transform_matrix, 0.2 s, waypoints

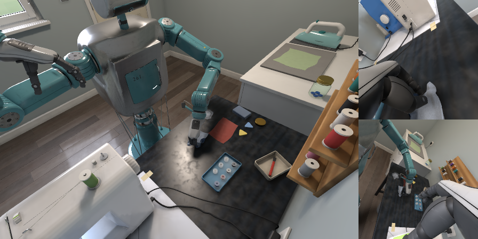R 309 -360 452, 0 0 -100, 50 87 0, 96, tips 15 -12 123, 21 106 124, 4 106 125. L 502 -25 14, -2 3 -100, -48 87 4, 0, tips 16 -40 124, 17 -54 125, 6 -44 65. Camera 841 -398 693, -53 46 -71, 72 69 -9
right matrix: -0.866 0.501 -0.003 0.309 0.501 0.866 -0.002 -0.360 0.002 -0.003 -1.000 0.452; gripper: 0.096; thumb: 0.015 -0.012 0.123; index: 0.021 0.106 0.124; middle: 0.004 0.106 0.125
left matrix: -0.875 -0.483 -0.018 0.502 -0.483 0.875 0.031 -0.025 0.001 0.036 -0.999 0.014; gripper: 0.000; thumb: 0.016 -0.040 0.124; index: 0.017 -0.054 0.125; middle: 0.006 -0.044 0.065

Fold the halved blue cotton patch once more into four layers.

right matrix: -0.864 0.504 -0.005 0.310 0.504 0.864 0.003 -0.360 0.006 0.000 -1.000 0.452
left matrix: -0.884 -0.468 -0.007 0.501 -0.468 0.884 0.005 -0.022 0.004 0.008 -1.000 0.016; thumb: 0.017 -0.046 0.121; index: 0.018 -0.048 0.122; middle: 0.006 -0.045 0.064
